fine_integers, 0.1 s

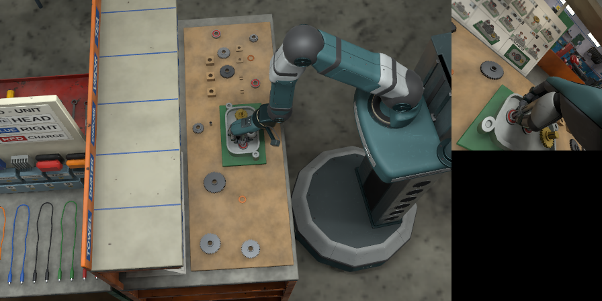R 480 -99 88, 0 0 -100, 97 -26 0, 17, tips 15 31 124, 24 62 126, 7 62 125. Camera 603 628 1827, -3 -37 -93, -98 19 -4
48014,-9863,8784,24932,19113,-40,1651,1486,3052,12450,2396,6216,12575,676,6190,12485

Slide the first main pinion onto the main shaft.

47902,-9936,6775,24923,19112,-19,210,1686,3752,12250,2312,5780,12457,664,5917,12386
